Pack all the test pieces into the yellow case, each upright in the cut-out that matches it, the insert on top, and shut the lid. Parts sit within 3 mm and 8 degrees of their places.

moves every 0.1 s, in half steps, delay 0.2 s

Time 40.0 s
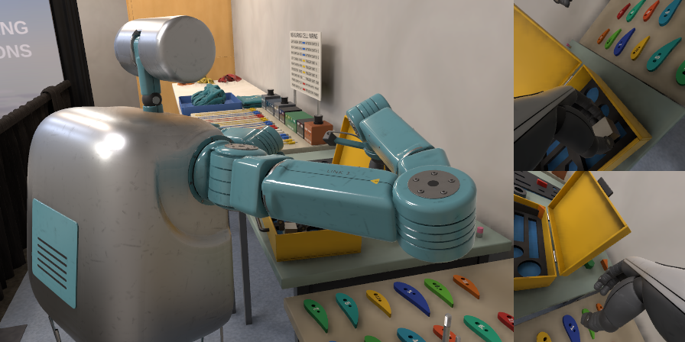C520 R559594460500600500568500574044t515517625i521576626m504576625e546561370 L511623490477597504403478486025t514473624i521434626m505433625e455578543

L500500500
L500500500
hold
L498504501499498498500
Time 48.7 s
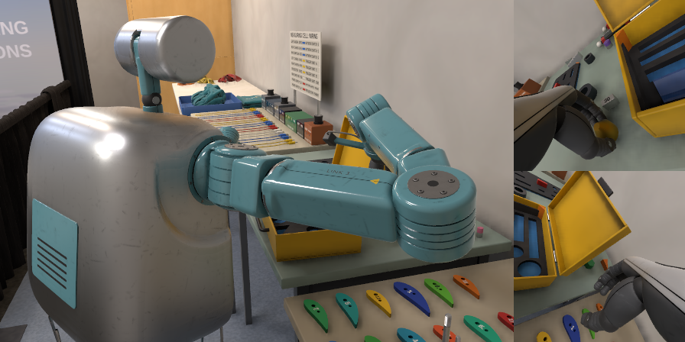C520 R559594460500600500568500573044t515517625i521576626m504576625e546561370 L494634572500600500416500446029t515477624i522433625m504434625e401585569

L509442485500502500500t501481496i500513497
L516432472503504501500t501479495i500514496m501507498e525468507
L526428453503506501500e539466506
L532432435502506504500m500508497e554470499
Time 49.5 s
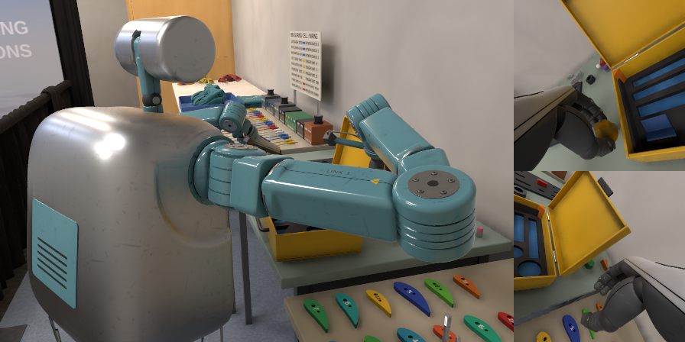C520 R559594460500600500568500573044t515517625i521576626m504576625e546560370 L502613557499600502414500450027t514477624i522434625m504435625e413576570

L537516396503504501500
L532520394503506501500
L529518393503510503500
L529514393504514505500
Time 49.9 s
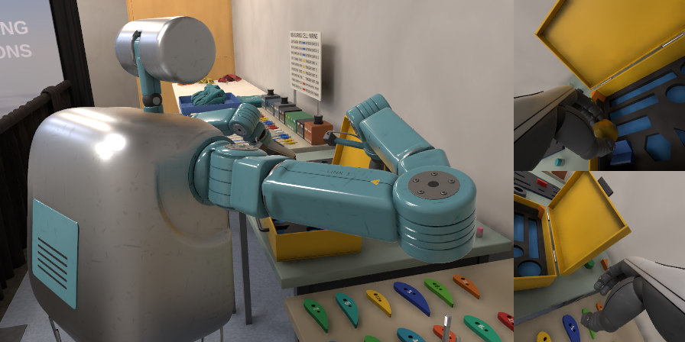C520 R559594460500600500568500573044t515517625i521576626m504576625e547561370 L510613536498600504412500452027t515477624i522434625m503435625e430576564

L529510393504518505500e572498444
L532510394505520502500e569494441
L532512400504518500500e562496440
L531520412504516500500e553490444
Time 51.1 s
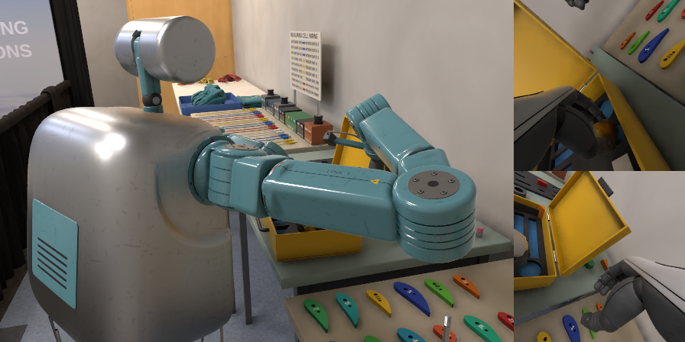C520 R559594460500600500568500574044t515517625i521576626m504576625e546561370 L524626491497599513404500474027t515477624i521434625m503436625e458580539

hold
L500506500499500498500
L500514500497500497500
L501514502
L500510500
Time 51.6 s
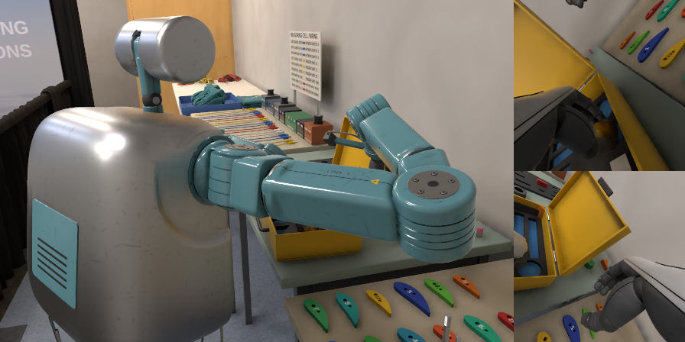C520 R559594460500600500568500573044t515517625i521576626m504576625e546561370 L524627491498599512404501474027t516477624i521434625m503436625e458580539

L501506497
L501504493
L503502497497500497500
L502502499492500497500
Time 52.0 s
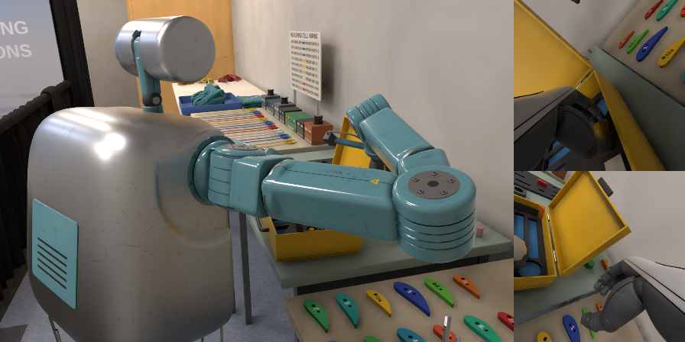C520 R559594460500600500568500573044t515517625i521576626m504576625e546561370 L525630491498599511404501474027t516477624i521434625m503436625e458582539

L498502501488500496500
L494502500488500496500
L496502500488500496500
L498502501488500496500t501479495m501507498
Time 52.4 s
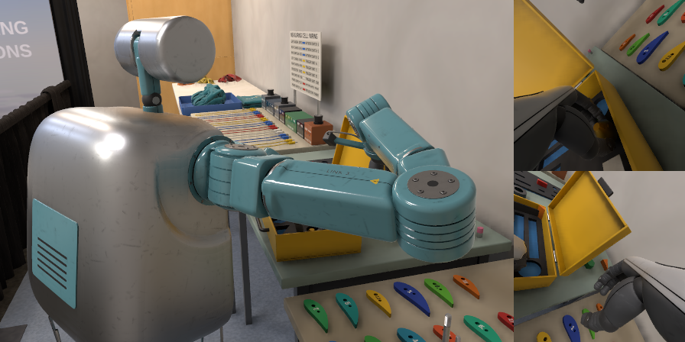C520 R559594460500600500568500574044t515517625i521576626m504576625e546561370 L525630491500600505404502473027t515477624i520434625m503436625e456583540

L501502502
L501502502
L501500502498500501500
hold
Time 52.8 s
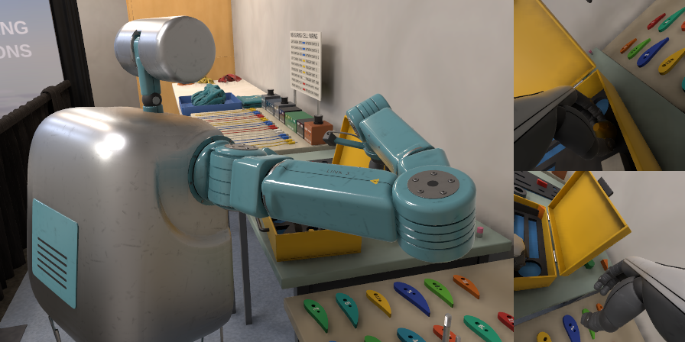C520 R559594460500600500568500573044t515517625i521576626m504576625e546561370 L525631491502600499404502473028t514477624i520434625m503435625e453586543

hold
R501506502500498500500t500497500i500503500m500503501 L500500500t502484496i500511497m501505498
R503514507500496500500t500494500i500506500m500506501 Lt500495499i500504499m500502499
R508526514498492501500i500505500m500506500 Lt500501500i500499500m500499500
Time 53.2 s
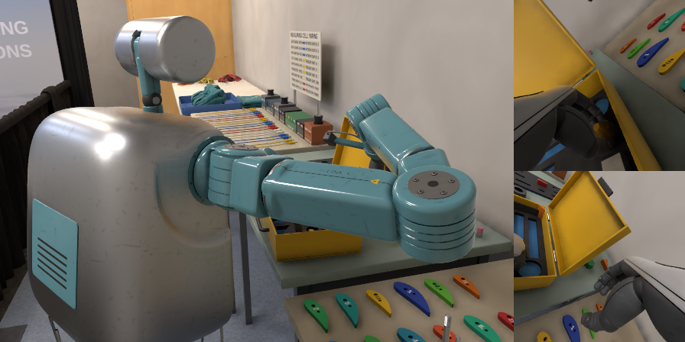C520 R559594460500600500568500574044t515517625i521576626m504576625e546561370 L525631492502600498404502473028t514477624i521434625m504435625e453586543

R514538523498486501500 Lt500501500i499499500m500499500
R526544531498480501500 Lt500502500i499498500m500498500
R543544536500474500500 L498498501t500502500i500498500m500498500
R564546541502468499500 L498492501t500503500i500497500m500497500
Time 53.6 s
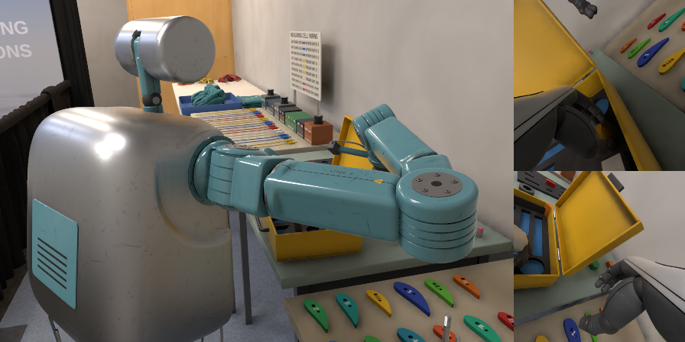C520 R561600463499600499563501578055t515512625i521581626m504582625e548562372 L525631492502600498404502473031t514478624i521432625m503434626e453586543

R578546542504464498500 L498484501t500502500e503484503
R584544541504462498500 L497470503t501500500i500499500m500497500
R585542545504462498500 L493454505t501498500m500497500
R579540556501464497500 L484438513500498500500
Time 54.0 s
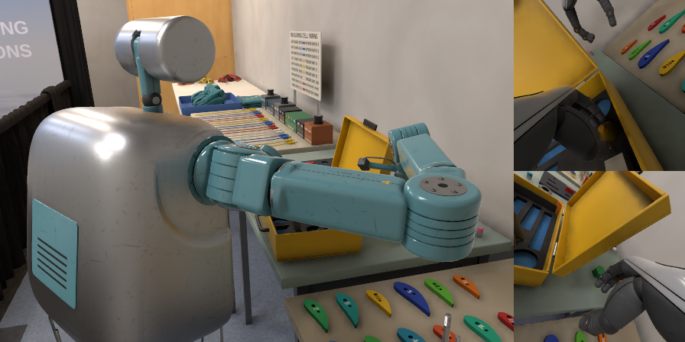C520 R575611473499600499541501591055t515512625i521582626m504582625e552566378 L524628492502600498404502473037t514481624i520429625m503430626e453585543

R572534570501466497500 L474430521501494502500t500498500i501499500
R556526583499470498500 L462424533499492503500t500499500
R538518592499476498500e519516613 L448422541499492503500e471458540
R521512593501482497500e511508606 L437426552499490503500m501500499e461460546
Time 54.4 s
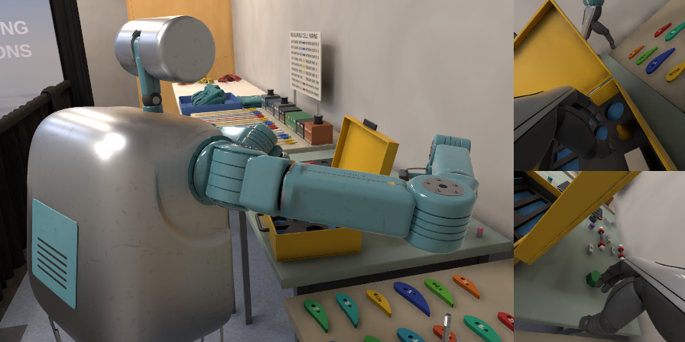C520 R591619485499600500516500599055t515512625i521582626m504582625e558572394 L520615495502600499404501470036t515479624i521428625m503428626e452579547

R509510585501488497500 L430436557499488503500e453466548
R501516566499494498500 L428446562499486503500
R501520549499496498500 L425452565500486504500
R501520528 L423460571500488506500e421454550
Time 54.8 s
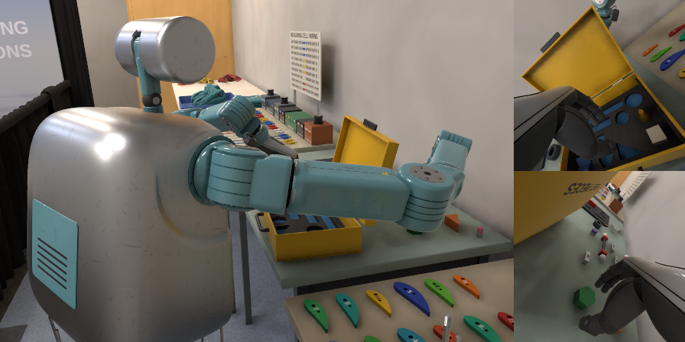C520 R595622504500600500504500600055t515512625i521582626m504582625e560575417 L507600506501600498407500463036t515479624i521428625m504428625e444571556

R499516513 L422468573502488506500e409452548
R499508503 L423476575502488506500e405472541
L423484577500488506500
L422490579500488506500
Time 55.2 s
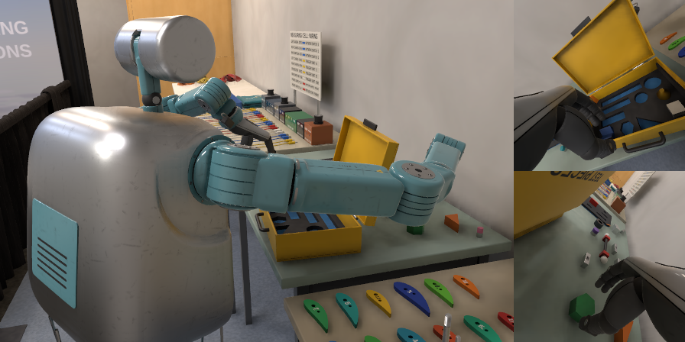C520 R595626509500600500503500600055t515512625i521582626m504582625e559577425 L492593519499600498410499456036t515479624i521428625m504428625e428563566

L422494579500488504500
L422498578502486504500
L422498578501484502500
L419500577500482500500
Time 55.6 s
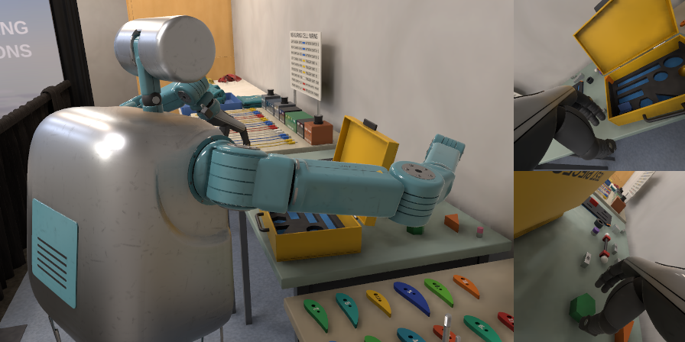C520 R595626509500600500503500600055t515512625i521582626m504582625e559577425 L476590536497600498415496448036t515479624i521428625m504428625e405563572

L419504577500480500500
L419510577499480498500
L422514573500480496500
L428518566502484495500
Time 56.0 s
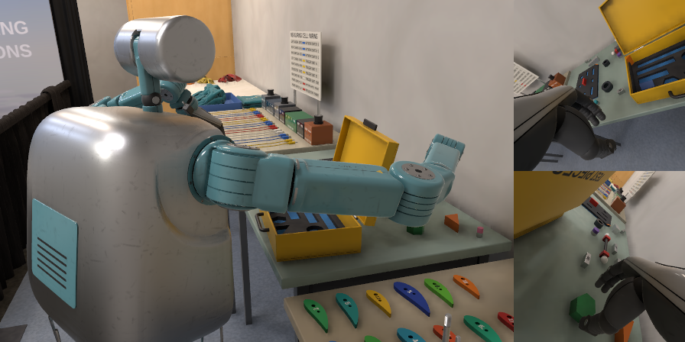C520 R595626509500600500503500600055t515512625i521582626m504582625e559577425 L457591554497600498423496436036t515479624i521428625m504428625e379564570

L437516558503488497500
L449508549504490498500
L460502538
L471498525503498501500
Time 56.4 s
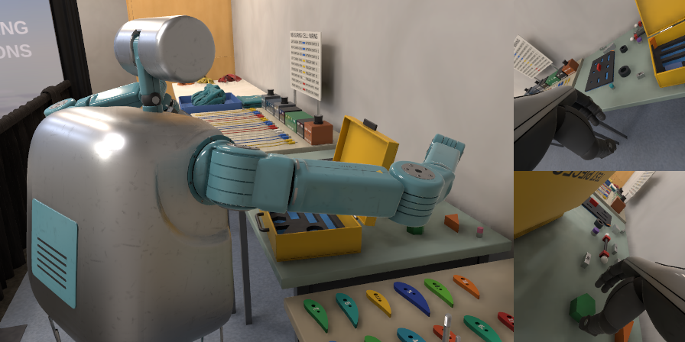C520 R595626509500600500503500600055t515512625i521582626m504582625e559577425 L444594566500600498430499429036t515479624i521428625m504428625e355563560

L483498516503498501500
hold
hold
L500500500
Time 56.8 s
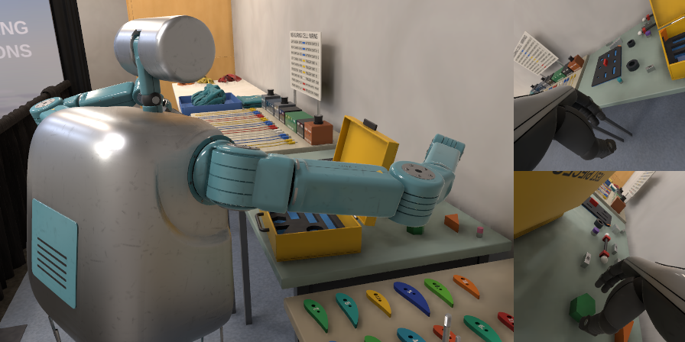C520 R595626509500600500503500600055t515512625i521582626m504582625e559577425 L437594573500600500432500427036t515479624i521428625m504428625e348561554

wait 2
R500510500501504502500t500506500i500495500m500495500
R500520500501506502500
R500528500500506500500t500506500i500495500m500495500
R500528500t500504500i500495500m500495500
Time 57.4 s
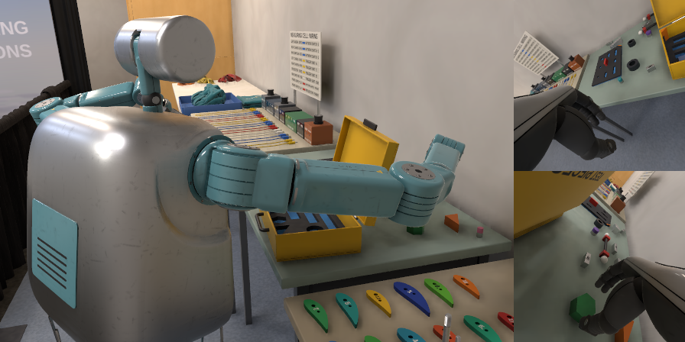C520 R595627509500600500504500600053t515513625i521581626m504581625e559577425 L437594573500600500432500427036t515479624i521428625m504428625e348560554

R500522500502502499500t500504500i500495500m500495500
R500514500t500504500i500494500m500495500
R499508498500500500500t500499500i500494500m500495500
Rt500501500i500498500m499500500
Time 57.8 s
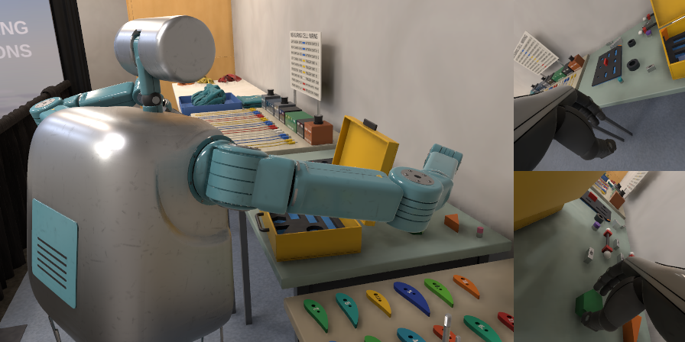C520 R595632509500600500507500600040t515519625i521574626m504574625e559580425 L437594573500600500432500427036t515479624i521428625m504428625e348561554

R500502500t501510498i500495498m500499499
Rt501519496i500491498m500497499
Rt502523495i499488497m500494499
Rt502521495i499487497m500494498
Rt502521495i499486497m500492498
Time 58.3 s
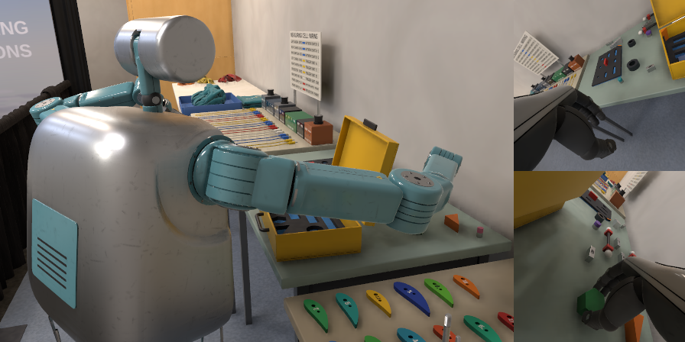C520 R595633509500600500507500600036t515521624i521571625m504572625e558580424 L437594573500600500432500427036t515479624i521428625m504428625e348561554

hold
hold
R500494500
R501484497
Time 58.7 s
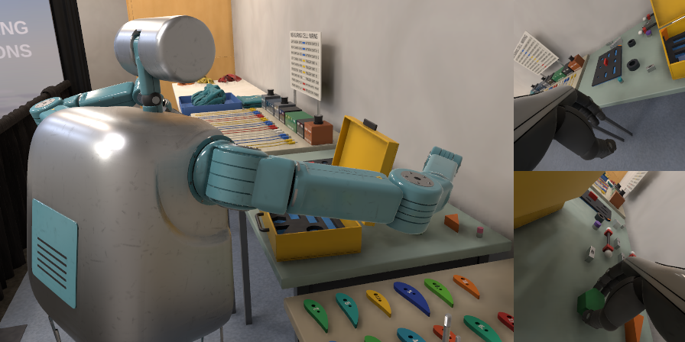C520 R595633509500600500507500600034t515522624i521571625m504571625e558580424 L437594573500600500432500427036t515479624i521428625m504428625e348561554

R503468492
R504456483
R505444470501502502500
R503438455502502504500
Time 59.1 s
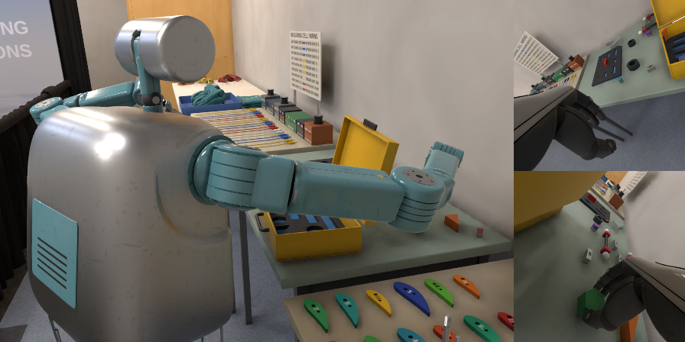C520 R596628508500600500507500600034t515522624i521571626m504571625e559579424 L437594573500600500432500427036t515479624i521428625m504428625e348561554

R500432437502502506500
R497432424502504506500
R487436417502506506500e497468413
R473442414502506504500
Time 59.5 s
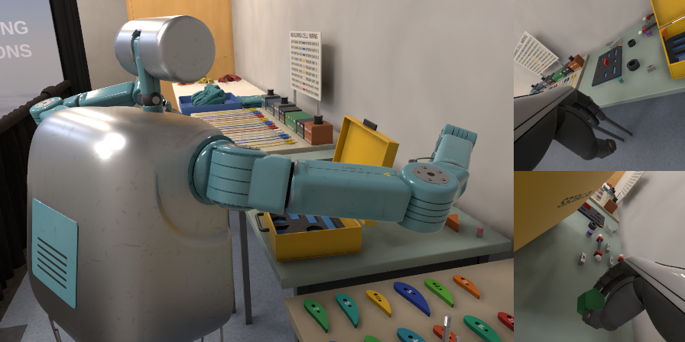C520 R596615497498600502509498600034t515522624i521571626m504571625e560574414 L437594573500600500432500427036t515479624i521428625m504428625e348560554

R453452418500508504500
R436460423500510504500
R421470433499512503500
R409480447498512501500
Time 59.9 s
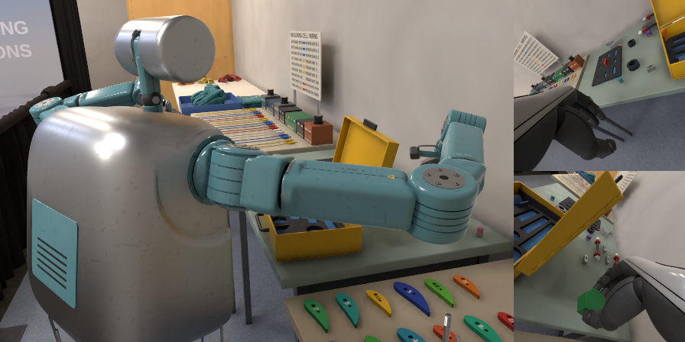C520 R589604479495600503514498599034t515522624i521571626m504571625e558568394 L437594573500600500432500427036t515479624i521428625m504428625e348560554

R399486464498510501500
R393492477499510503500
R392498490499508503500
R391502504497506503500
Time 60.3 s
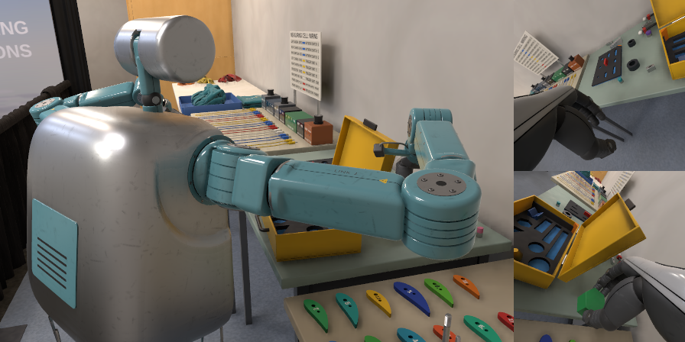C520 R569599469496600503523498597034t515522624i521571626m504571625e551564377 L437594573500600500432500427036t515479624i521428625m504428625e348560554

R394504520
R397504534497502503500
R402506547495502504500e540512572
R406510556496500506500e544516597
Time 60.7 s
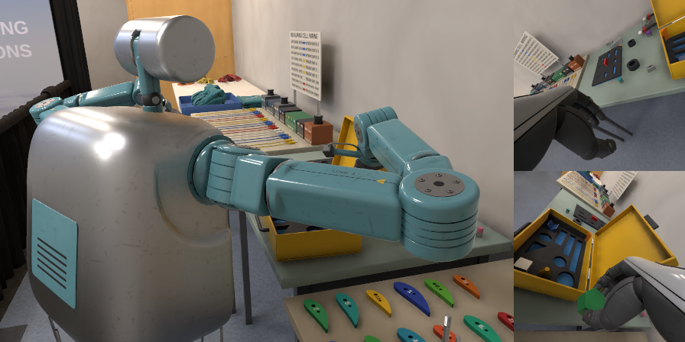C520 R546600471495600501527500596034t515522624i521571626m504571625e549563374 L437594573500600500432500427036t515479624i521428625m504428625e348560554

R414514565498500505500
R419516572
R426518578500502504500
R433520584500504504500
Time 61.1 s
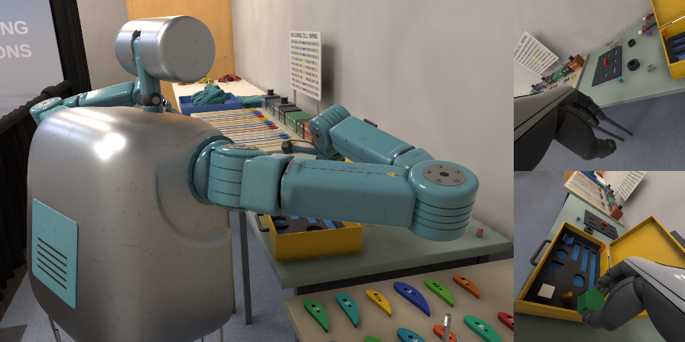C520 R527602483492600499527503596034t515522624i521571626m504571625e558567393 L437594573500600500432500427036t515479624i521428625m504428625e348561554

R444524590501506502500e497520629
R452526593504506500500
R460532592504508500500
R466538590504508500500
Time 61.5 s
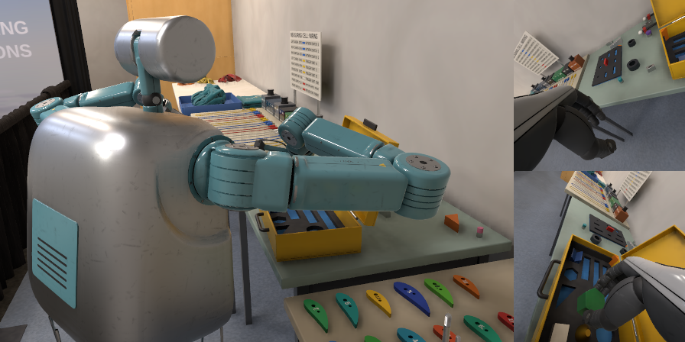C520 R515606499490599499530504595034t515522624i521571626m504571625e560572422 L437594573500600500432500427036t515479624i521428625m504428625e348561554

R475544582506508500500
R482548568506508500500
R491546547504506498500
R497542529502504499500e488518518
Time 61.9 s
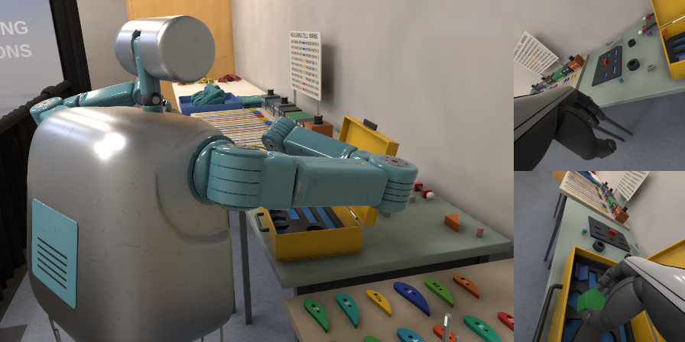C520 R507616520490599503536501593034t515522624i521571626m504571625e554578442 L437594573500600500432500427036t515479624i521428625m504428625e348561554

R500532515
R502520506
R500510500
hold
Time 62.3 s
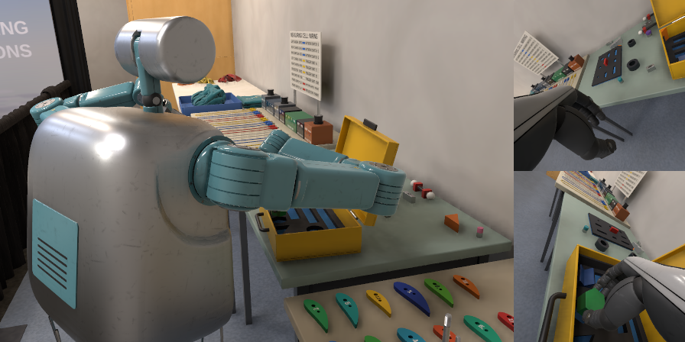C520 R506623526490599504538500592034t515522624i521571626m504571625e551583447 L437594573500600500432500427036t515479624i521428625m504428625e348561554

hold
hold
R502508499504502498500
R504516498506504498500t501521495i500486496
R501516497
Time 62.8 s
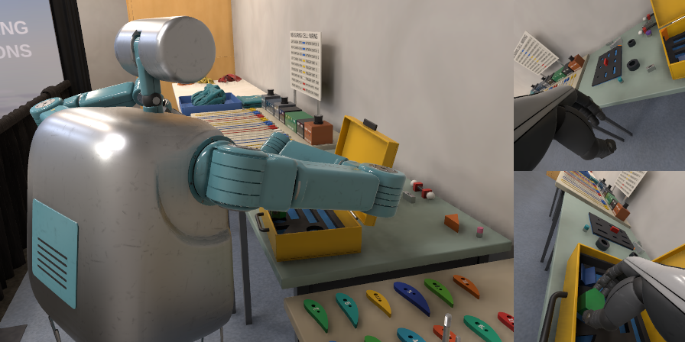C520 R506624526490599504538500592034t515522624i521571626m504571625e551583447 L437594573500600500432500427036t515479624i521428625m504428625e348561554

R501512497
R504508498
R508504499
R506502500499500498500
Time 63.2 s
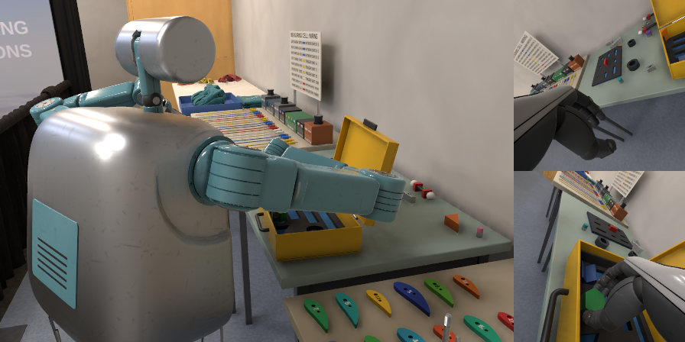C520 R506627525491599507540497592034t515521624i521570625m504571625e551586446 L437594573500600500432500427036t515479624i521428625m504428625e348561554

R503502503498500494500
R498504501496500491500
R497504497496500491500
R497506499496500491500
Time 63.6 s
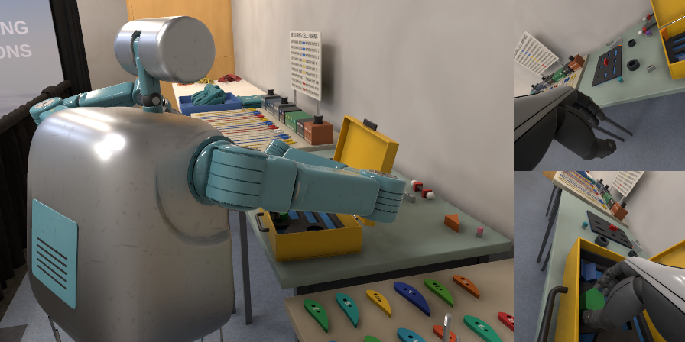C520 R507628525493600506540497592034t516521624i521570625m504571625e551586446 L437594573500600500432500427036t515479624i521428625m504428625e348561554

R499506503496500491500
R499508503
R497510503
hold
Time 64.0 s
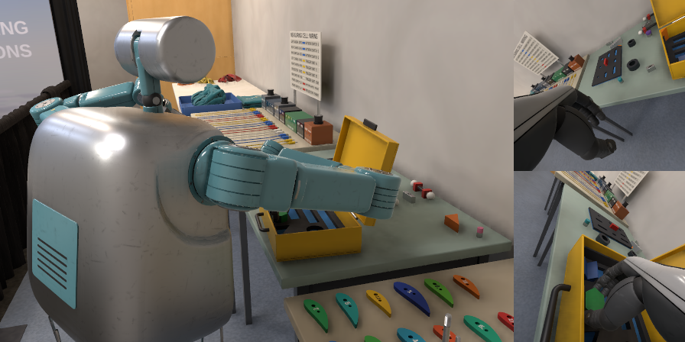C520 R506629525499600503539497592034t516521624i521570625m504571625e549585449 L437594573500600500432500427036t515479624i521428625m504428625e348561554

hold
R500500500
hold
hold
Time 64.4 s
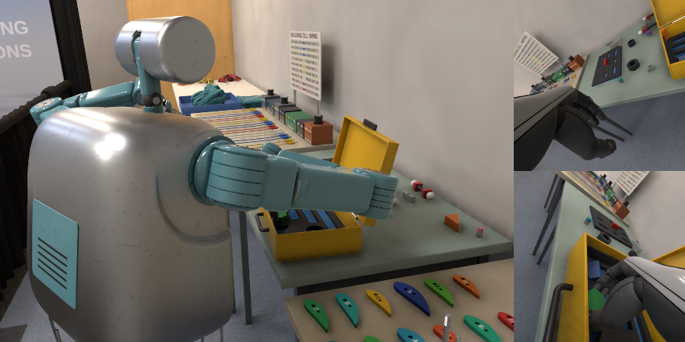C520 R506630526500600503540497592034t515521624i521570625m504571625e549586450 L437594573500600500432500427036t515479624i521428625m504428625e348561554

R500500500t500511498i500493499m500497499
R500502500t499500500i500499500m500499500
Rt500499500i500501500m500501500
Rt500499500i500501500m500502500
R500500500t500499500i500502500m500502500
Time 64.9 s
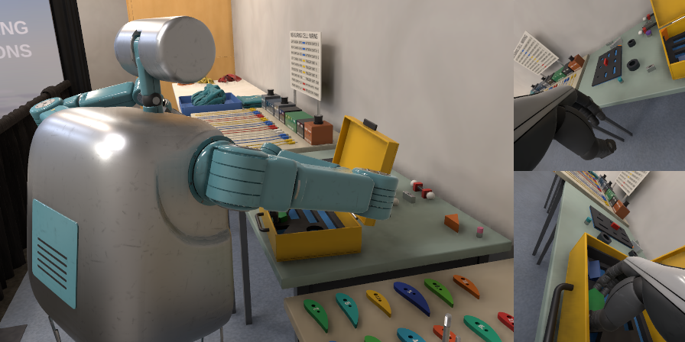C520 R506631526500600503540497592037t515520625i521571626m504572625e549586449 L437594573500600500432500427036t515479624i521428625m504428625e348561554

R500498500t500498500i500503500m500503500
R500492500t500497500m500502500
R500486500t500498500
R502478499t500499500
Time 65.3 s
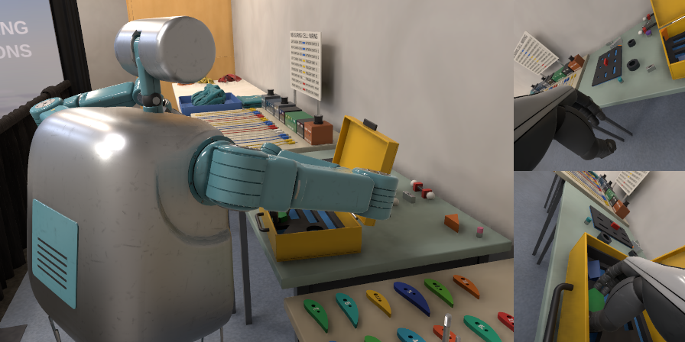C520 R506631526500600503539497592041t515518625i522574626m504575625e549586450 L437594573500600500432500427036t515479624i521428625m504428625e348561554

R504468498t500501500
R506456500i500501500e508470503
R508448499
R508452499
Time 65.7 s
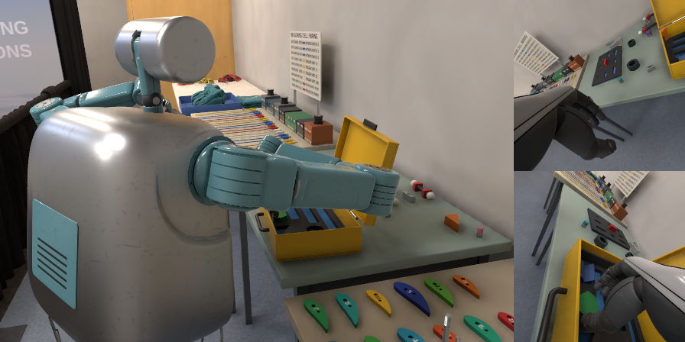C520 R507625525500600503540497592043t515517625i522575626m504575625e549584450 L437594573500600500432500427036t515479624i521428625m504428625e348561554

R506460500
R504472500
R504484500
hold
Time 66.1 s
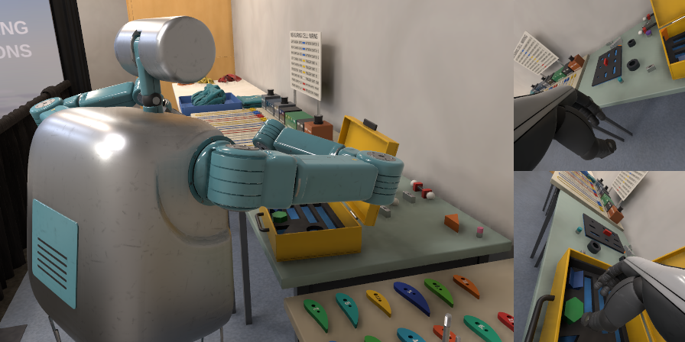C520 R508615525500600503539497592043t515518625i522576626m504575625e551578450 L437594573500600500432500427036t515479624i521428625m504428625e348561554

hold
R500500500
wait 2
R504500494500502500500
R509500490500506500500
R517500478498512501500
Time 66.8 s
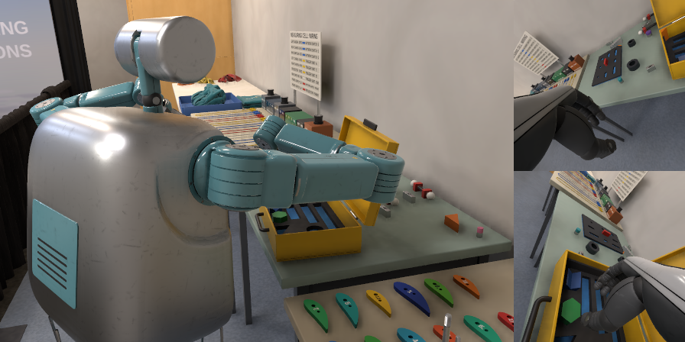C520 R509614525500600503540497592043t515518625i522576626m504575625e551577450 L437594573500600500432500427036t515479624i521428625m504428625e348561554

R525498466497516503500
R533490450497522503500
R538480435497526503500e522484454
R539468421495528504500
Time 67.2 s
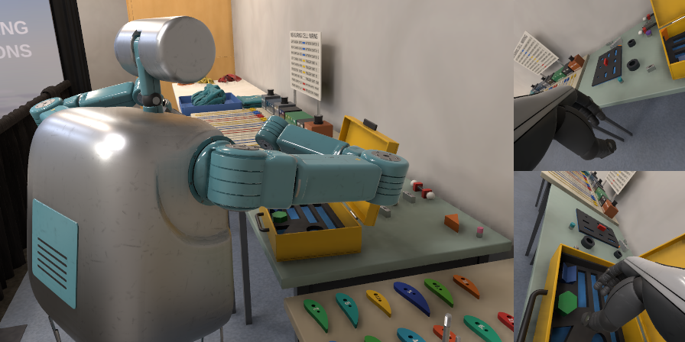C520 R512614521499600502546499589043t515518625i522576626m504575625e553577447 L437594573500600500432500427036t515479624i521428625m504428625e348561554

R537458411495528504500
R535450408494526502500e523456434
R538446409493524503500e522440426
R546448412493522503500e517444415
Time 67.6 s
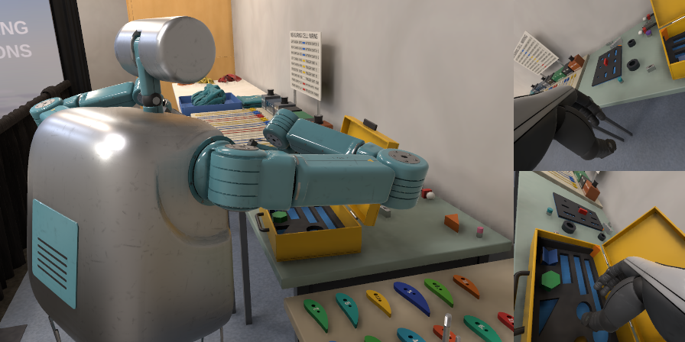C520 R520608505497600500563502578043t515518625i522576626m504575625e558574435 L437594573500600500432500427036t515479624i521428625m504428625e348561554

R556456416494522502500e511450400
R569466422494524502500e502462393
R581476428495524504500e492480391
R592484440495524504500e486494404
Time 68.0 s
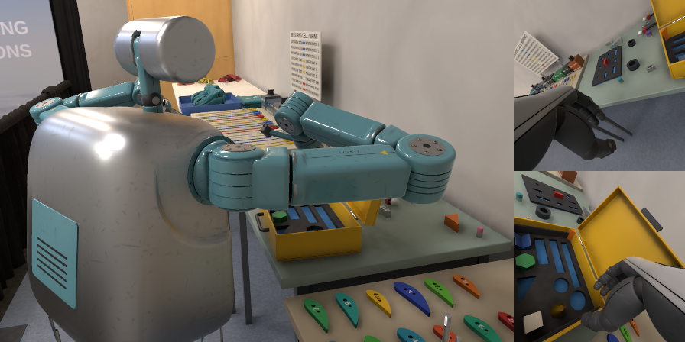C520 R528598488495600498574505567043t515518625i522576626m504575625e561562417 L437594573500600500432500427036t515479624i521428625m504428625e348561554

R601492450494524502500e483500423
R605498461495526504500
R608500468495526504500
R610504478497526503500
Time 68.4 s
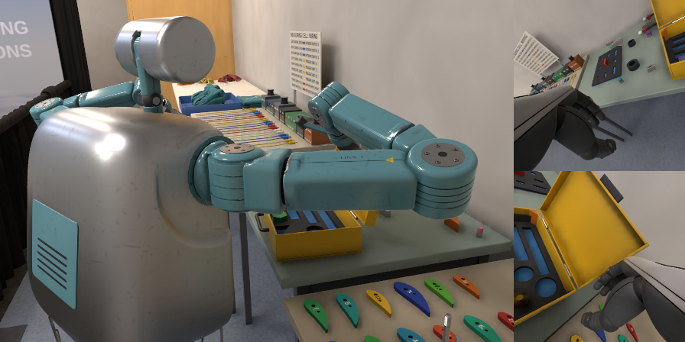C520 R546594474492600496584509553043t515518625i522576626m504575625e559560396 L437594573500600500432500427036t515479624i521428625m504428625e348561554

R611508487498526505500
R612512493498528505500
R611516497500528504500
R608524501500530504500
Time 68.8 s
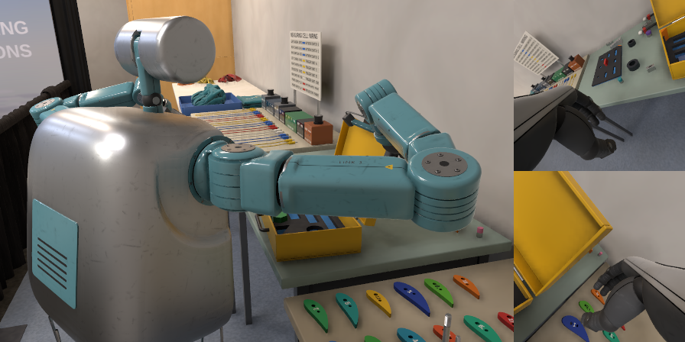C520 R571594468486599495593515534043t515518625i522576626m504575625e557561390 L437594573500600500432500427036t515479624i521428625m504428625e348561554

R604534505500530504500
R589552507501530502500
R571568505501530502500
R555574501499528503500
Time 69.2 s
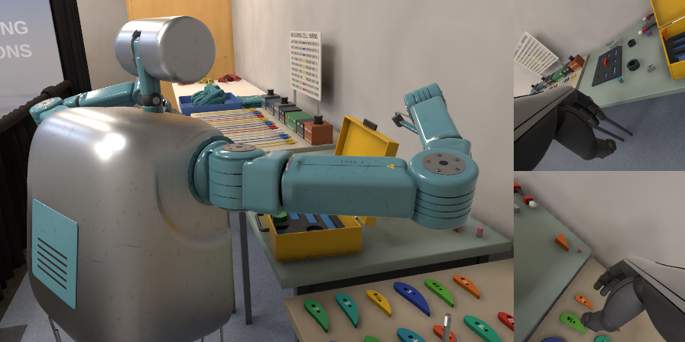C520 R594599467480598498597520513043t515518625i522576626m504575625e559563396 L437594573500600500432500427036t515479624i521428625m504428625e348561554

R542572496499526503500
R537556491500520504500
R538534487500514506500
R530514490502510504500
